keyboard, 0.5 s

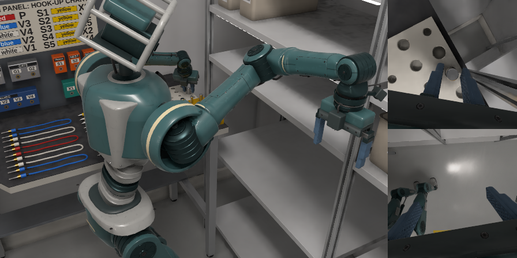R 336 570 796, 0 100 0, 59 0 -81, 110. L -32 899 1757, 11 91 41, 96 0 -27, 30. Base. Camera 936, 0 54 84, 100 1 0

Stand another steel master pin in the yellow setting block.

L> d1 r4 w1 x30
